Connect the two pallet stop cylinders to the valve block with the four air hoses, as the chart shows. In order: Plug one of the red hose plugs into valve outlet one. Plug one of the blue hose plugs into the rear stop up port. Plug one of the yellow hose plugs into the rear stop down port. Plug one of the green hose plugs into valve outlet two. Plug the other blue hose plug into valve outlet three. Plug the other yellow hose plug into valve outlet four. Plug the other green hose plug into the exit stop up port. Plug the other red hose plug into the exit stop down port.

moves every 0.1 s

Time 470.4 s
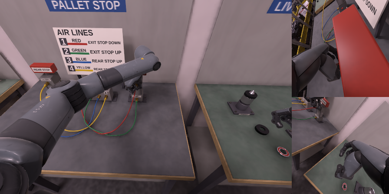C544 R607585304499600501479499598015t517524608i526568609m506544575r487540567e604605225 L485617388527596508591472529000t516464606i525445609m506456564r487459557e439567324 E514544

L501499506m500499499r500499499
L501499507
R501501501 L502499507
L503499508
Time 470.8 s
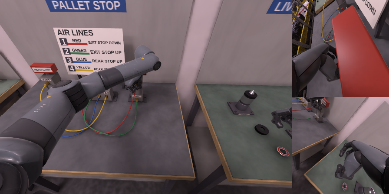C544 R607585304499600501479499598015t517524608i526568609m506544575r487540567e604605225 L485617389527596508591472529000t516464606i525445609m506455564r486458556e440567325 E514544

L503499508
L503500508500501500500
L503500507
hold
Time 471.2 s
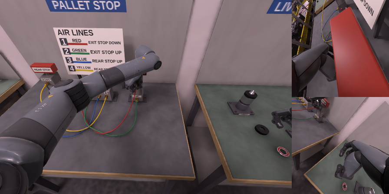C544 R607585304499600501479499598015t517524608i526568609m506544575r487540567e604605225 L485617390527596508591472529000t516463606i525444609m506455564r486458556e441566325 E514544

hold
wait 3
L502500504t503490496i499514492r500499500
L501501502t503492496i499512493
L501501500t502493497i499511494
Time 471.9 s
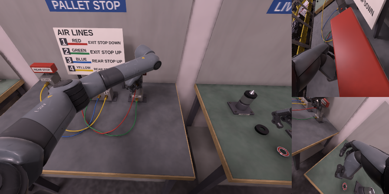C544 R607585304499600501479499598015t517524608i526568609m506544575r487540567e604605225 L485617390527596508591472529000t516464606i525445609m506455564r486457556e441566325 E514544

R501501502 L500501499t502493498i499510495
L501501497t502494498i499509495
L501500496t502494498
Li499508496
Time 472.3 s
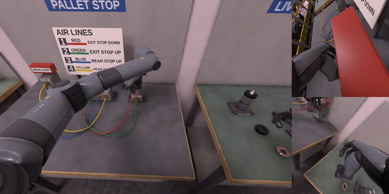C544 R607585304499600501479499598015t517524608i526568609m506544575r487540567e604605224 L485617388527596508592472529000t517465607i525445609m506455564r486457556e439567323 E514544

R500499499 Lt501496498i500506497
L502501497t500498499i500502499
L502500498t500501500i500499500
L502500498
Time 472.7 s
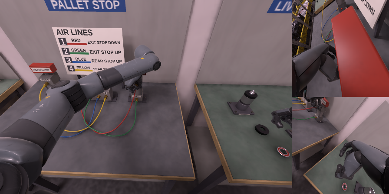C544 R607585304499600501479499598015t517524608i526568609m506544575r487540567e604605224 L485617388527596508592472529000t517466607i525444610m506455564r486457556e439567324 E514544

Lt500502500i500498500
Lt500503500i500498499
Lt500506500i501494499m500500502r500501502
Lt500504500i501494499m500501505r500501505
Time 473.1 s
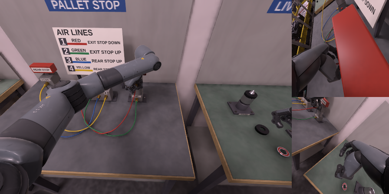C544 R607585304499600501479499598015t517524608i526568609m506544575r487540567e604605225 L485617388527596508592472528005t517469607i525440610m506455564r486457557e439567324 E514544

Lt500502500m500502507r500501505
R500500500 Li500499500m500501507r500501505
Lt500503501i500498500m500500506r500501505
Lr500501504
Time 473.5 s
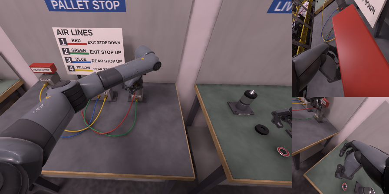C544 R607585304499600501479499598015t517524608i526568609m506544575r487540567e604605225 L485617388527596508592472528008t517471607i526436609m506457571r487458562e439567324 E514544

L500499500t500502500r500501503
Lm500500501r500501502
Lm500500501
L500500500
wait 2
L500499499
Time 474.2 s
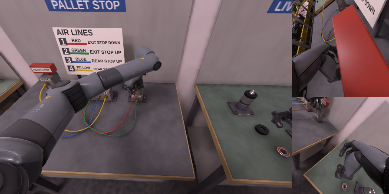C544 R607585304499600501479499598015t517524608i526568609m506544575r487540567e604605225 L485617388527596508592472528011t517473607i526434609m506456575r487460567e439567324 E514544

L499498497500501500500
L499496495500503500500
L500494493500505500500
L500492492500506500500e490495499
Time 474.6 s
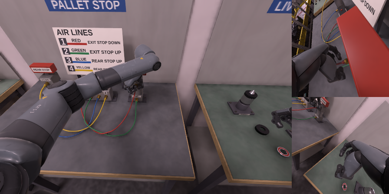C544 R607585304499600501479499598015t517524608i526568609m506544575r487540567e604605225 L485615386527596507593472523011t517473607i526434609m506456575r487460567e437567323 E514544

L499491491500507500500t500501500
L501491489500509500500e486488500
L502492488500511500500t500502500i500498500e485484500
L504493488502513501500e486484500
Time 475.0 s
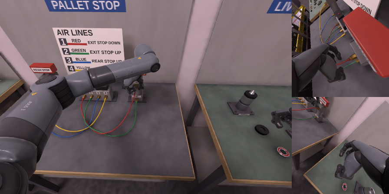C544 R607585304499600501479499598015t517524608i526568609m506544575r487540567e604605224 L485611381528596504596472509013t517474607i526433609m506456575r487460567e431562323 E514544

L506494487503514501500t500502500i500498500e487485499
L509494486503515502500
Rt500498500i500501500 L512493486503516502500t500502500i500498500
L514495486503517501500
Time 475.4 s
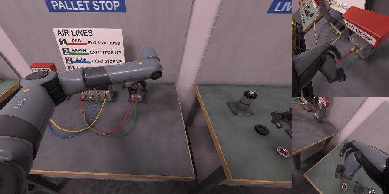C544 R607585304499600501479499598016t517524608i526569609m506544575r487540567e604605224 L489609375526597502595475484016t517476607i526431609m506456575r487460567e427558323 E514544

Rt500497500i500502500 L516495486504517501500t500503500i500497500
Ri500502500 L518497486504517502500
Rt500498500i500503500 L519497486504518502500t500503501i500498500
Rt500498500 L518497486504518501500i500498500e500495501
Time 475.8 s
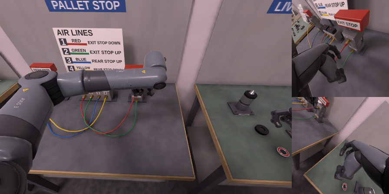C544 R607585304499600501479499598020t517521608i526571609m506544575r487540567e604605224 L497607369524597501588479458020t517479608i526429609m506456575r487460567e426557323 E514544

Rt500498500i500503500 L517498486504517501500t500503500i500497500
Rt500496500i500504500 L516500485503517502500t500504500i500496500
Rt500497500i500502500 L516501484503518502500t500502500i500498500
Rt500494502i500506502 L516502483503518501500t500506501i500495501
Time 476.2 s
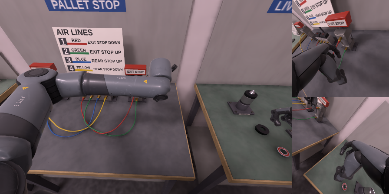C544 R607585304499600501479499598025t517518608i527575609m506544575r487540567e604605225 L503607363521598500574484435025t517482608i527425609m506456575r487460567e426556323 E514544

Rt500497500i500502500 L517503483503518501500t500502500i500498500
Rt500493506i500507506 L516504482503518501500t500507506i500493506
Rt500497502i500502502 L516505482503518501500t500503502i500497502
Rt500493508i500507508 L515506482503517502500t500508509i500492509e500499500
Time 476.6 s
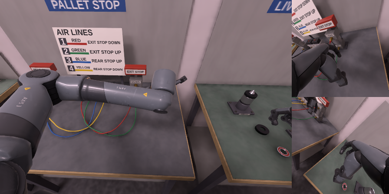C544 R607585304499600501479499598034t517512612i527581613m506544575r487540567e604605225 L510609355519598499553489416034t517488612i527419613m506456575r487460567e426557323 E514544

Rt500497503i500503503 L515506482503517501500t500503503i500497503
Rt500494509i501508510 L515507482503517501500t500507509i500492510
Ri500502502 L514509481503517501500t500503504i500498502
Rt500494506i500506506 L514508482503516501500t500506507i500497506
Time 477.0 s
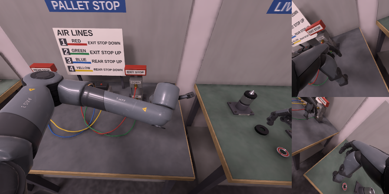C544 R607585304499600501479499598043t517505621i527587621m506544575r487540567e604605224 L517613348517599500530494405044t517495620i527412622m506456575r487460567e427558323 E514544

Rt500498503i500501502 L513508484503514501500t500502503i500499502
Rt500495502i500505503 L512508487502513501500t500506503i500494503e504500501
Rt500499501i500500501 L511508489502511501500t500500501i500498501
Rt500494501i500505501 L509506489502510501500t500505501i500495501
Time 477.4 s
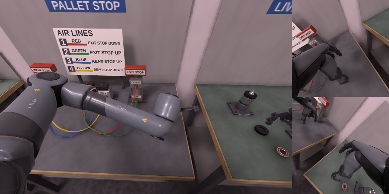C544 R607585304499600501479499598049t517501623i528591624m506544575r487540567e604605224 L522617343515599500512499401050t516499624i528408625m506456575r487460567e429559323 E514544

Rt500499500i500500501 L507505490501508500500t500501500i500500501
Rt500495500i500504500 L506504493501506500500t500505500i500496500
L505503495501505500500
L503502497500503500500
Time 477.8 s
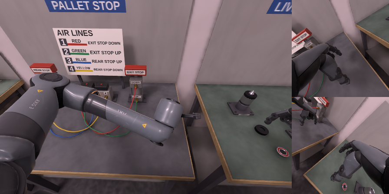C544 R607585304499600501479499598056t516497623i528595625m506544575r487540567e604605224 L524618340515599500503500400057t516503624i528404625m506456575r487460567e430560323 E514544

L502502498500502500500
L501501499
hold
hold
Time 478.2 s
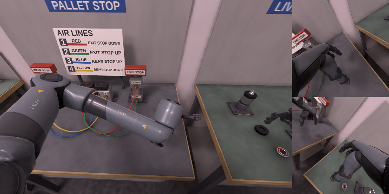C544 R607585304499600501479499598057t516496623i528596625m506544575r487540567e604605224 L525618340514599500501500400057t516504624i528404625m506456575r487460567e430560323 E514544

hold
hold
hold
hold
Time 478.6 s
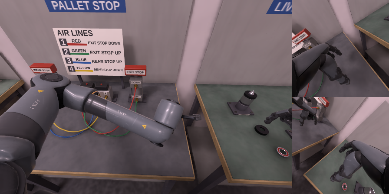C544 R607585304499600501479499598057t516496623i528596625m506544575r487540567e604605224 L525618340515599500502500400057t516504624i528404625m506456575r487460567e430560323 E514544

hold
hold
hold
hold
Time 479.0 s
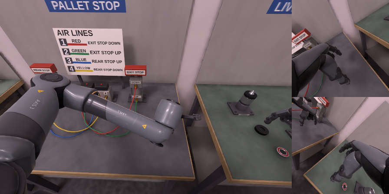C544 R607585304499600501479499598057t516496623i528596625m506544575r487540567e604605224 L525618340515599500502500400057t516504624i528404625m506456575r487460567e430560323 E514544

done
